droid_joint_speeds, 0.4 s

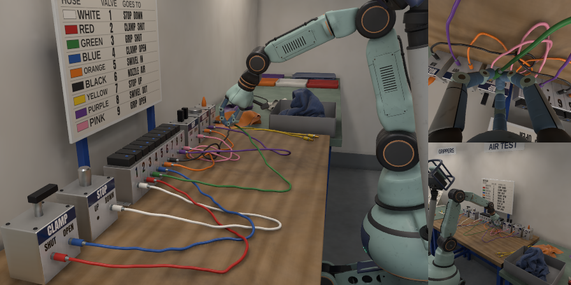R joints 5 -4 107 -11 36 -68, 515 -75 117, 46 -17 -87, 34 94 0, 5, tips 0 -18 145, 5 5 145, -5 4 145. Torso joints 73. Base. Camera 181 1199 461, 27 -91 -30, -96 -28 -1

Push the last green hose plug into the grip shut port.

[0.09, 0.40, -0.31, 0.70, -0.08, -1.25, 0.78, 0.000, 0.000, 0.000, 0.000, 0.000, 0.000, 0.000, 0.000, 0.000, 0.000, 0.000, 0.000, 0.000]
